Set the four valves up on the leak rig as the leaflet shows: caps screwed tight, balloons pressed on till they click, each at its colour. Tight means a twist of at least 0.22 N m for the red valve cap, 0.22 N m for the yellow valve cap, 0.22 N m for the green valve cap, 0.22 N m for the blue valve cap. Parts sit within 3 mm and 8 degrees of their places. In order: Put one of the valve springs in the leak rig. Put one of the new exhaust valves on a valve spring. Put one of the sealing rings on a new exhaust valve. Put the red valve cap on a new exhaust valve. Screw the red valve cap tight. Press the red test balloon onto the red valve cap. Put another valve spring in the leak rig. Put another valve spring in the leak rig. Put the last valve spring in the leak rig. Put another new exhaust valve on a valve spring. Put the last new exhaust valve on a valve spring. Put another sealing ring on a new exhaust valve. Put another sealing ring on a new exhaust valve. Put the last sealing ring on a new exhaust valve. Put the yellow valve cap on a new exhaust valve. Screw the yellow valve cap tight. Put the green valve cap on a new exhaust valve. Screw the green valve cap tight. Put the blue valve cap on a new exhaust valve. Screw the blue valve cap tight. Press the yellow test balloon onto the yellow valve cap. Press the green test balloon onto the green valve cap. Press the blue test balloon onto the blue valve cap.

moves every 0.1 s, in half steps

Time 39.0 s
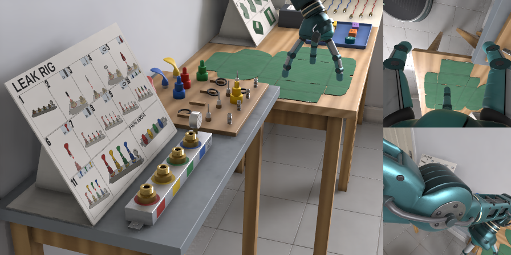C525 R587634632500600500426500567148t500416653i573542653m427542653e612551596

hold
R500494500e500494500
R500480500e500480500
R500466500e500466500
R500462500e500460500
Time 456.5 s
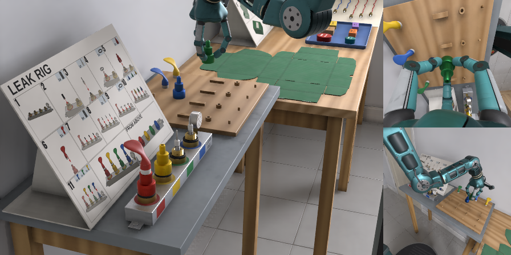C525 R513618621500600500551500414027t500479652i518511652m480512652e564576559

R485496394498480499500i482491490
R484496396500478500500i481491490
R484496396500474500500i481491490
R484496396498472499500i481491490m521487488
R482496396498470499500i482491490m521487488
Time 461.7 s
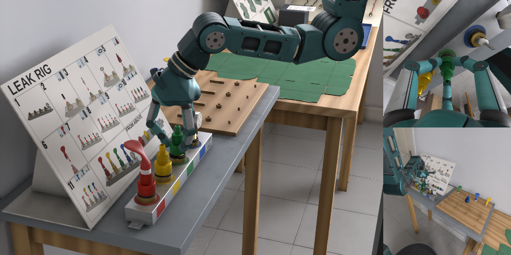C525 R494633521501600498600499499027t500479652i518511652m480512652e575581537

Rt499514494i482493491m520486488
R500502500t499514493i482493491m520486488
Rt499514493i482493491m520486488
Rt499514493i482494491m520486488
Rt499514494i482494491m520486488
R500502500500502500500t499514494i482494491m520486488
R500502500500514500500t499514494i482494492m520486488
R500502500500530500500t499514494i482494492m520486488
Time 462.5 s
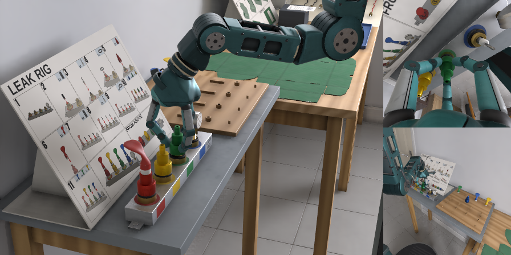C525 R493633521500600498600500496027t500479652i518511651m480512652e575581537

R500502500500538500500t499514494i482494492m520486488
R500502500500540500500t499514494i482494492m520486488
R500502500501540498500t499514494i482494492m520486488
R500502500501540498500t499514494i482494492m520486488
R500502500500540500500t499514494i482494492m520486488
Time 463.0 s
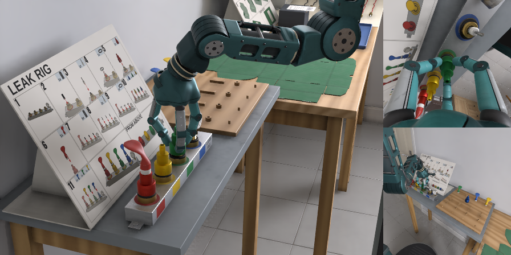C525 R494633521500600498593499463027t500479652i518511652m480512652e573580535

R500502500500540500500t499514494i482494492m520486488
R500502500500540500500t499514494i482494492m520486488
R500502500500540500500t499514494i482494492m520486488
R500502500500540500500t499514494i482494492m520486488
R500502500501540498500t499514494i482494492m520486488
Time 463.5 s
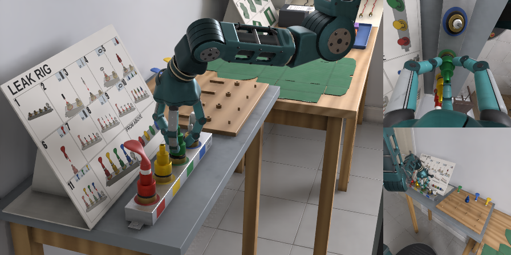C525 R494633521499600498575499433027t500479652i518511652m480512652e569580534

R500502500501540498500t499514494i482494492m520486488
R500502500500540500500t499514494i482494492m520486488
R500502500500540500500t499514494i482494492m520486488
R500502500500540500500t499514494i482495492m520486488
R500502500501540498500t499514494i482495492m520486488
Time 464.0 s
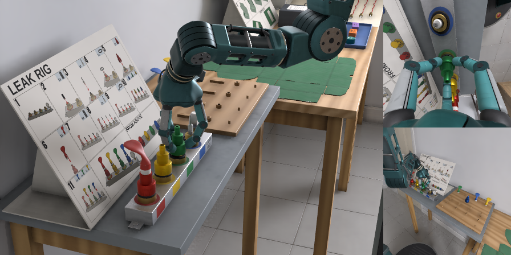C525 R494633521498600498547499412027t500480652i518511652m480512652e564579531

R500502500501540498500t499514494i482495492m520486488
R500502500500540500500t499513494i482495492m520486488
R500502500500540500500t499513494i482495492m520486488
R500502500500540500500t499514494i482495492m520486488
R500502500500540500500t499514494i482495492m520486488
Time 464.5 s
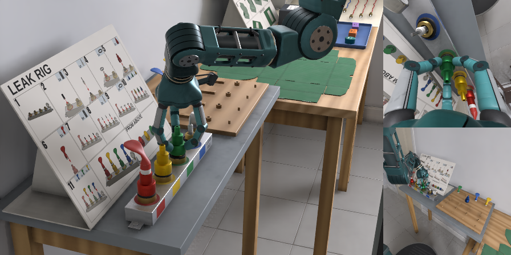C525 R494633521498600499514500401027t500479652i518511652m480512652e559577529

R499502502498540499500t499514494i482495492m520486488
R499502502499536497500t499513494i482495492m520486488
R499500502501524498500t499513494i482495492m520486488
Rt499513494i482495492m520486488
Rt499513494i482495492m520486488
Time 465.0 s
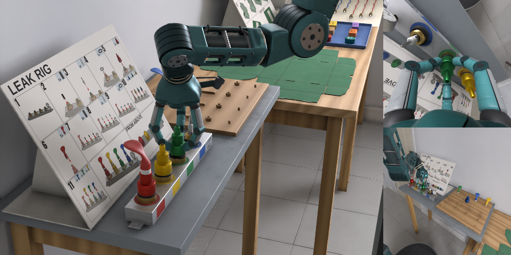C525 R494633521498600500490500401027t500480652i518511652m480512652e555576528

Rt499513494i482495492m520486488
R499502502t499510496i487496495m516489492
R497504501499500497500t500503499i495499499m506496498
R497508501500500496500t500499500i501500500m499500500
Rt500499500
R498508499501494498500t500498500i501501500m498501500
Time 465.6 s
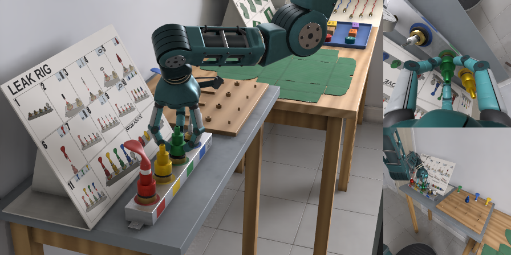C525 R494634521500600500489500401030t500478652i520512652m478512652e553575527

R498504499500462500500t500498500i501501500m498501500
R498502499500428500500t500495500i504502500m496502500
R500500500500408500500t500494500i504502500
R502500501500404500500i504502500m498501500
R502500501499404502500t500498500i502501500
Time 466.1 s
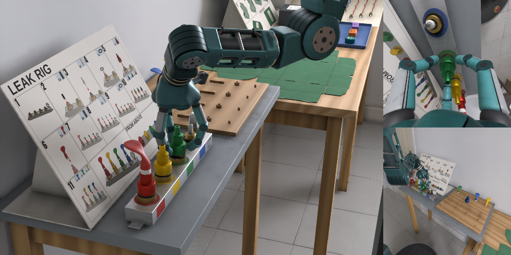C525 R494634521501600500546500411041t500471652i525514652m475515652e562578530

R500500500499406502500
R499500502499406502500
R500500500499406502500
R500500500499406502500
R500500500499412502500
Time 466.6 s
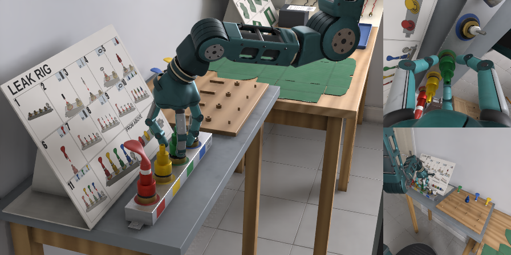C525 R494634521500600500594500467042t500471652i525515652m475515652e573580536

R499500502499442502500
hold
hold
hold
hold
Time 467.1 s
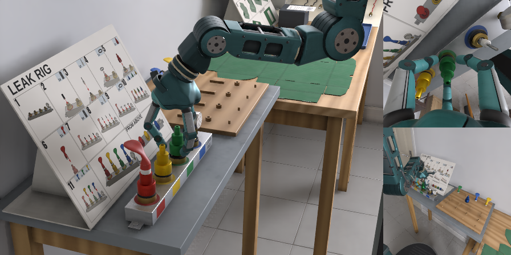C525 R493634521500600500600500500042t500471652i525515652m475515652e575581537

hold
R502500501
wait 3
Rt500504500i496498500m504498500
hold
Rt500504500i496498500m504498500
Rt500504500i496498500m504498500
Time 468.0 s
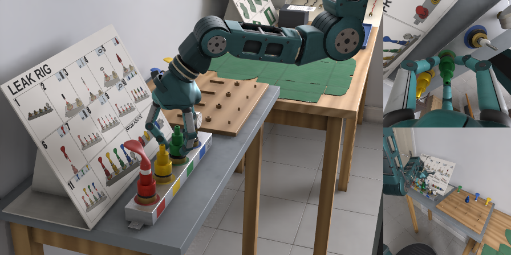C525 R494634521500600500600500500035t500474652i523513652m477513652e575581537

Rt500504500i496498500m504498500
Rt500499500i496498500m501500500
Rt500501499i499499499m502499499
Rt500509496i489494494m512493494
R500502500t500518492i480488488m522487488
Rt500522490i474485484m527484483
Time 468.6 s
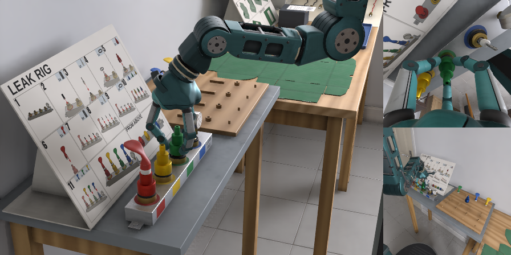C525 R494634521500600500600500500028t500478651i519511651m480512652e575581537

hold
Ri476486485
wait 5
R501500498501532498500
R501500498501564498500
R501500498500580500500
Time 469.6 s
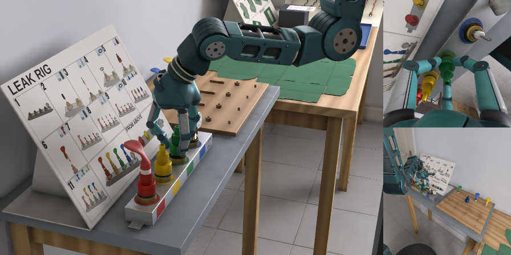C525 R494634521501600500596499472028t500478651i518511651m480511652e574581536

R500500500500582500500
R500500500500582500500
R500500500502582501500
R500500500503582499500
R500500500501582498500
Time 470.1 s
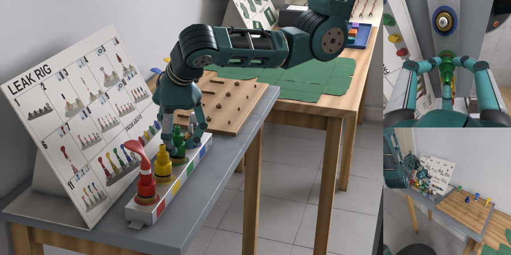C525 R494634521500600500553500415027t500478651i518510651m480512652e566579532

R500500500500582500500
R500500500500580500500
R500500500500580500500
R500500500501576498500
R499500502501550498500
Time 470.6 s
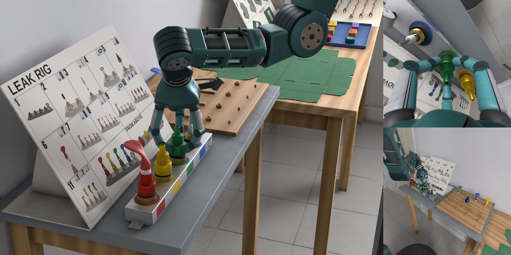C525 R494634521500600500488500401027t500478651i518510651m480512652e554576527

R499500502
hold
hold
R499500502500500500500t500510496i487493494m514491493
Rt500499500i499500500m501500500
Ri501500500m499500500
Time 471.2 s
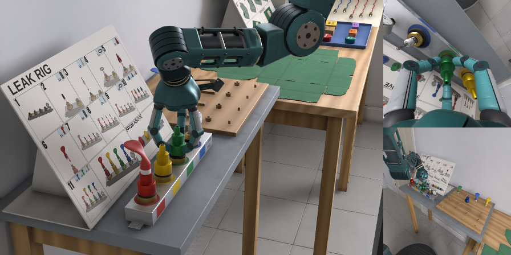C525 R494634521500600500484500401030t500477652i519511652m479512652e553575527

Rt500499500i501501500m499501500
Rt500498500i501501500m499501500
Rt500497500i502501500m498501500
Ri502501499m498501499
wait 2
Rt500499500i502501501m499501501
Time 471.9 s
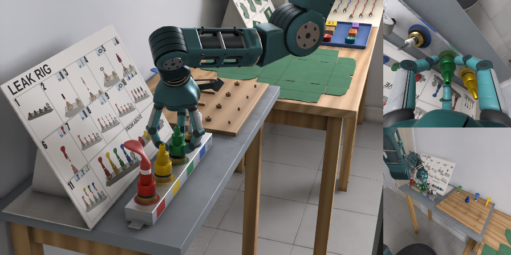C525 R494634521500600500484500401038t500473652i523513651m475514652e553575527

Rt500498500i502501501
Ri502501501
R500500500500480500500
R500500500500442500500
R501500498500414500500
R503500499500404500500
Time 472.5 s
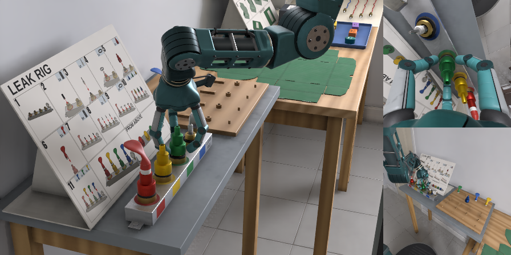C525 R494634521501600500526500404040t500471652i524514652m475514653e558577528

R502500501499402502500
R499500502499402502500
R499500502500402500500i501501501
R500500500500404500500
R500500500499404502500
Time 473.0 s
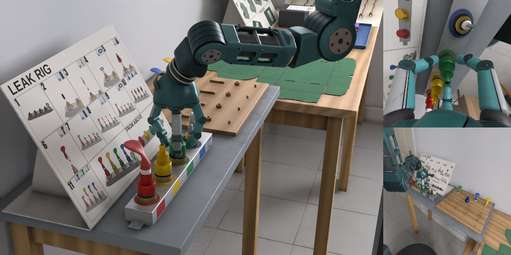C525 R494634521501600500590499457041t500471652i525515653m475514653e570580534

R500500500499402502500
R499500502499422502500
R499500502499460502500
hold
hold
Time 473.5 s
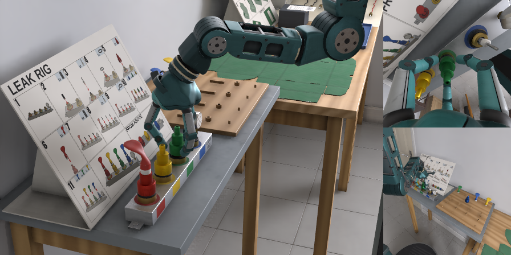C525 R494634521500600500600500500041t500471652i526515653m475514653e575581537

R500500500t500502501i497498500m503498500
Rt500504501i495497500m505497500
Ri495497500
Rt500506500i495497500m505497500
Rt500506500i494497500m501500500
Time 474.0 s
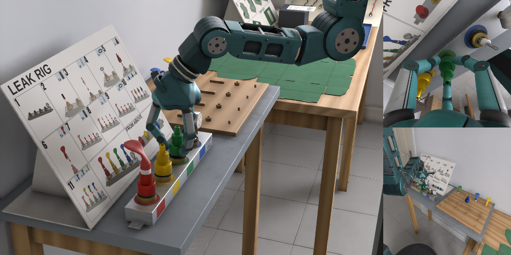C525 R494634521500600500600500500032t500476653i521512653m479512653e575581537

Rt500502499i498499499m502499499
Rt500509496i488493494m512493494
Rt500515492i480489488m521488489
Rt500516493i479488489m521488489
Ri480489489
Rm519489490
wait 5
R502498501
hold
hold
R502498501501530498500
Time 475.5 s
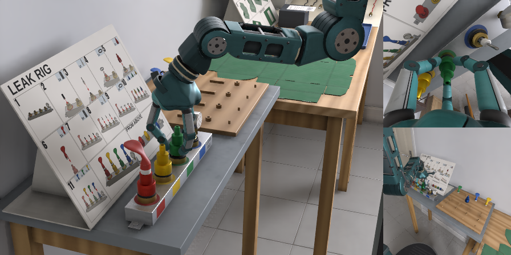C525 R494635521500600500600500500028t500478652i520511653m480511652e575581537

R502498501501564498500
R502498501500580500500t500516493i479489489m521489489
R502498501500582500500t500518491i476487486m523487487
R502498501500582500500t500516492i478488487m521488488
R502498501500582500500t500516493i479489488m521489489
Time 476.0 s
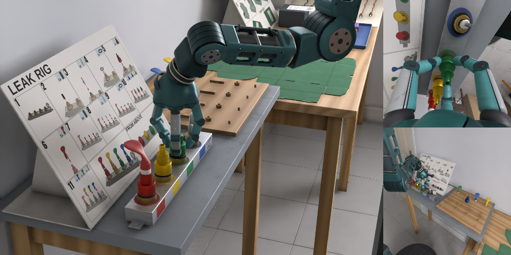C525 R494635521500600499580500440028t500478652i519511652m481511652e570580534

R502498501500582500500t500518492i477487487m523487487
R502498501501582498500t500520490i474486484m526486484
R502498501501582498500t500518492i476487487m523487487
R502498501501580498500t500516493i478488488m521488489
R502498501500580500500t500514494i480490490m519490490
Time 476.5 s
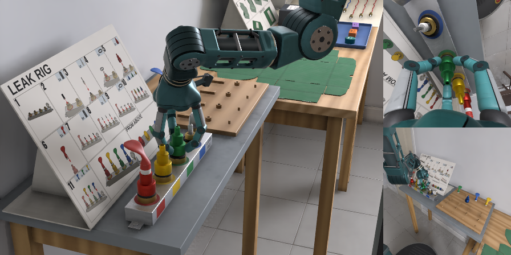C525 R494635521500600500520500402028t500478652i519511652m481511652e559577529

R502498501500576500500t500515493i479489488m521489489
R502498501501550498500i479489488m521489489
R501498503501520498500t500514494i480490489m520490490
Ri480490489m519490490
Rt500516492i477488487m522488488
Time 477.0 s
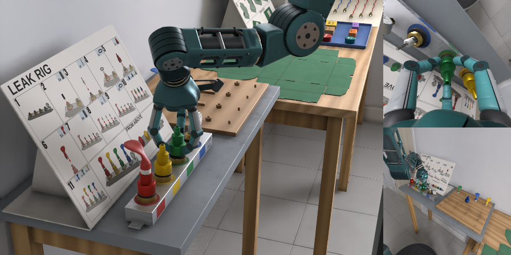C525 R494635521500600500484500401028t500478652i520511652m480511652e553575527

Rt500513494i481490490m518490491
Rt500505498i493497497m506497497
Rt500499500i501500500m499500500
Rt500498500i501501500
R502498501t500498500i501501500m499501500
Rt500498500i501501500m499501500
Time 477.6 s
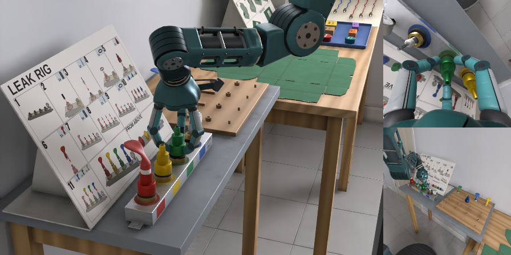C525 R494634521500600500484500401034t500476652i522513653m478513653e553575527

Rt500496500i504502500m497502500
Rt500496500m497502499
hold
Rt500498500m499501500
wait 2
R500500500500494500500
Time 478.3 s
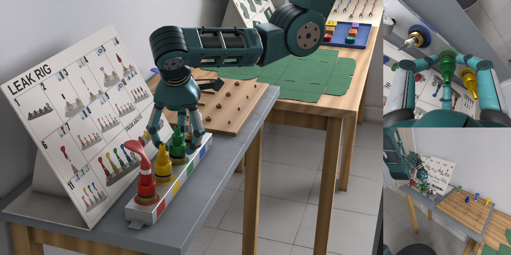C525 R494634521500600500484500401042t500471652i525515653m474515652e553575527

R500500500500462500500
R500500500500426500500
R500500500500406500500
R500500500500402500500
R500500500499402502500
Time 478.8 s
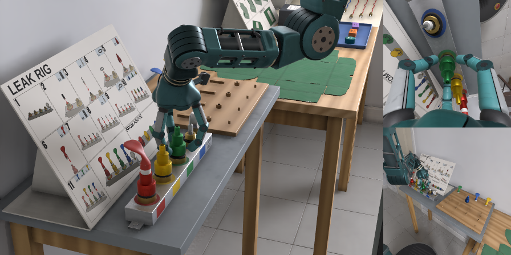C525 R494634521501600500535500406042t500471652i525515653m475515652e562578530

R502500501499402502500
R502500501499404502500
R500500500500404500500
R500500500500402500500
R499500502499408502500
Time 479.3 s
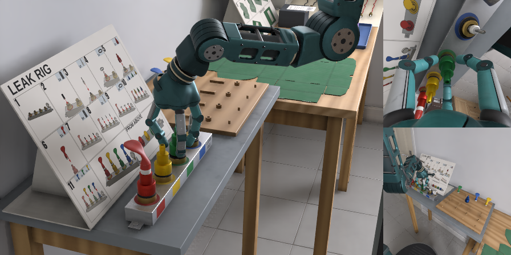C525 R494634521501600500597499474042t500471652i525515653m475515652e573580535

R499498502499440502500
hold
hold
hold
hold
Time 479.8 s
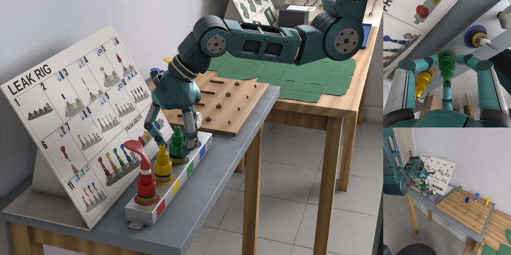C525 R494634521500600500600500500042t500471652i525515653m475515652e575581537

Rt500502500i496498499m502499500
Rt500504500i495497499m504497500
Rt500504500
Rt500504500i496498500m504497500
Rt500504500i496498500m505497500
Rt500504500i499499500m501500500
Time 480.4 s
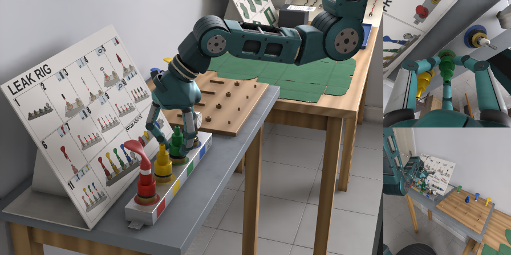C525 R494634521500600500600500500032t500476653i521512653m479512653e575581537

Rt500507497i491495495m510494495
Rt500514493i481489489m520489489
Rt500521489i474485483m527484482
Rt500520490i475486485m527485484
hold
Rt500518491i478487487m526485484
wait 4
R498502499
hold
hold
R500504500500532500500
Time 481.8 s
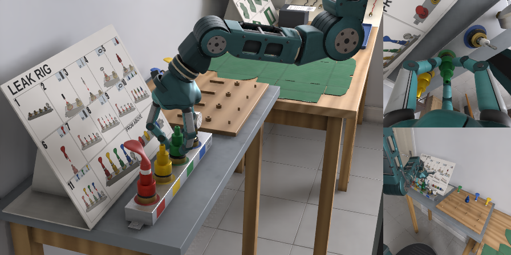C525 R494634521500600500600500498027t500478651i517510650m480512652e575581537

R500504500500564500500
R500504500500580500500
R500504500500582500500
R500504500500582500500
R500504500500582500500
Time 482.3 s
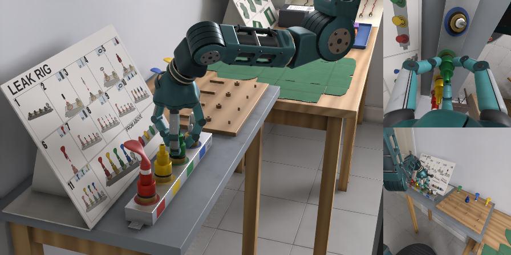C525 R494634521500600500576500435027t500478651i518510650m480511652e569580534

R499504502500582500500i478488488m526484484
R499504502500584500500
R499504502500584500500
R501504503500582500500
R501504503500582500500
